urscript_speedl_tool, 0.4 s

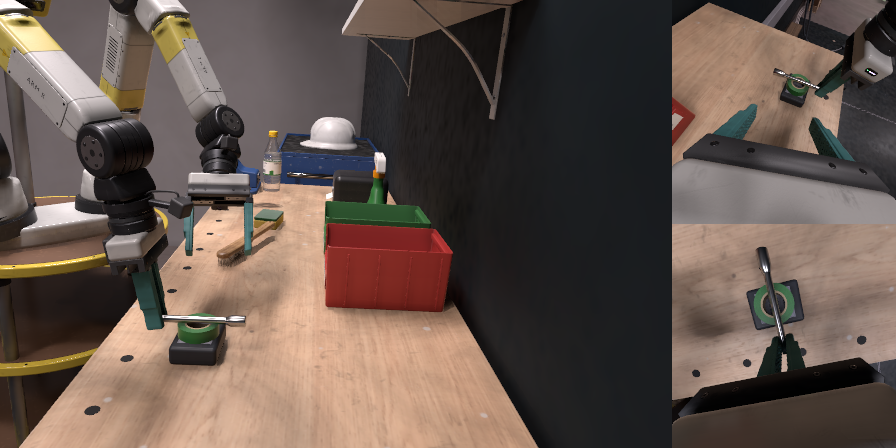R -249 376 687, 17 98 1, 4 0 -100, 10. L -188 311 837, 15 71 -69, -98 0 -21, 90. Camera 431, 2 29 96, 100 -7 0

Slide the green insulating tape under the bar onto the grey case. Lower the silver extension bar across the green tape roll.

speedl(in_tool([0.000, 0.000, 0.001, 0.00, -0.01, 0.00]), a=5) # right
rq_move(161) # right
speedl(in_tool([0.000, 0.000, -0.001, 0.00, 0.00, 0.00]), a=5) # left
rq_move(46) # left
